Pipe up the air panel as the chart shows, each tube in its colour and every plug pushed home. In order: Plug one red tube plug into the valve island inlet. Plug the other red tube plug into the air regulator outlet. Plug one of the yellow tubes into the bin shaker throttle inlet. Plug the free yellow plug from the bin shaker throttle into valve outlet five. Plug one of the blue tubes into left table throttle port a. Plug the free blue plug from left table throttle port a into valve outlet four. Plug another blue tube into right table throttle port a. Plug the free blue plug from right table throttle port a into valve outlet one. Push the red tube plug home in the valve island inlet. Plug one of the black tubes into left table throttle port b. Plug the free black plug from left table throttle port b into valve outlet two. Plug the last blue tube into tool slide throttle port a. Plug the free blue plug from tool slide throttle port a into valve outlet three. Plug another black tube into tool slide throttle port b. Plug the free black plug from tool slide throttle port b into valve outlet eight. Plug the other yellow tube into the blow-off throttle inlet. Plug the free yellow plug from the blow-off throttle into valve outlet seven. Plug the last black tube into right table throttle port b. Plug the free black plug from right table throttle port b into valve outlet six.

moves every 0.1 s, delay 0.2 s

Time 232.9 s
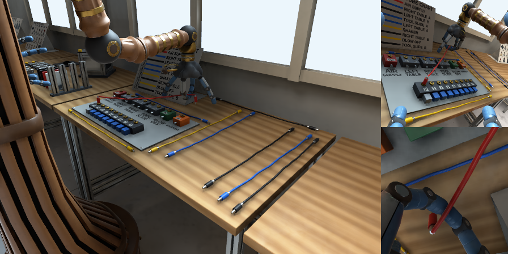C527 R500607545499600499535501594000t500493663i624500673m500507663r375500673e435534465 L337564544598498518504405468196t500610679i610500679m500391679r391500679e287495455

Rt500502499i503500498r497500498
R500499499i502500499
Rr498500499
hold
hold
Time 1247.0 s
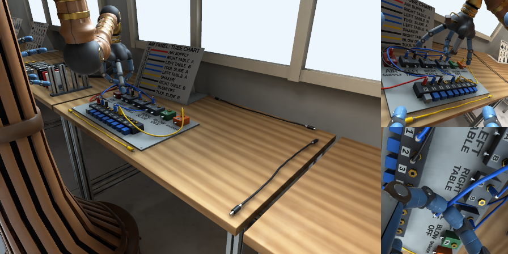C527 R420588545500600500593500536000t500491664i621500674m500510664r379500675e427537444 L337564543598498518504405468196t500610679i610500679m500391679r391500679e287495455

R485506484500495501500
R487507485500495501500
R490508487500495501500
R493508491500496500500
R495508494500496500500
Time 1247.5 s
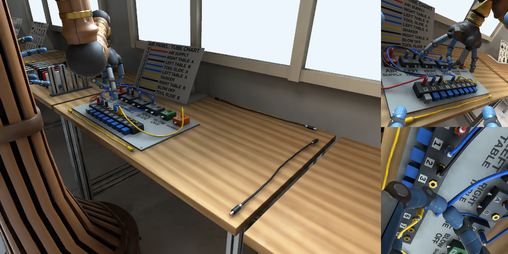C527 R412592537500600500589500545000t500491664i621500674m500510664r379500675e432537437 L337564543598498518504405468196t500610679i610500679m500391679r391500679e287495455

R498508497
R500508499500498501500
R501509499
R501509499500499500500
R501509500
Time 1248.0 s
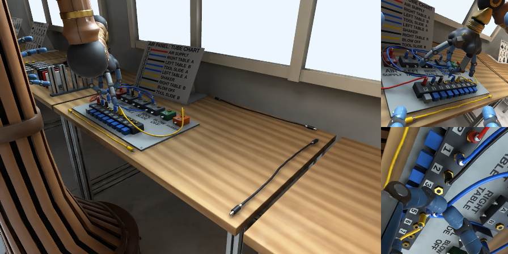C527 R410596534499600500587501550000t500491664i621500674m500510664r379500675e433537434 L337564543598498518504405468196t500610679i610500679m500391679r391500679e287495455

R500507501
R500504500
hold
R501500500
R501500500
